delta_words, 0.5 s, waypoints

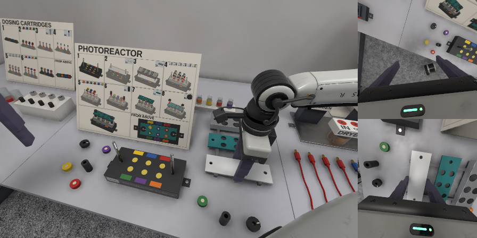R 171 427 260, 0 100 0, 21 0 98, 58. L -383 265 208, 0 100 0, 96 0 28, 128. Base. Head -25 43. Camera 450, 0 68 74, 100 0 0

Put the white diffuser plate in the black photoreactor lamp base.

R left 10 up 29 away 1 close 10 L left 1 near 1 tipaway 0 B500500500
